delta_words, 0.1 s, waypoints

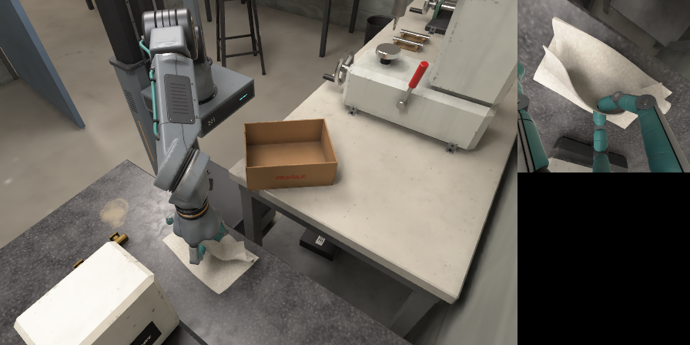R -136 639 368, 0 100 0, 79 0 -61, 66, tips 0 -109 129, 7 -3 131, -6 -3 131. Camera 771, -2 73 68, 100 3 0

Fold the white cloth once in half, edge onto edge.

R right 2 up 5 away 9 cw 4 open 2t500500500i486499491m514499491
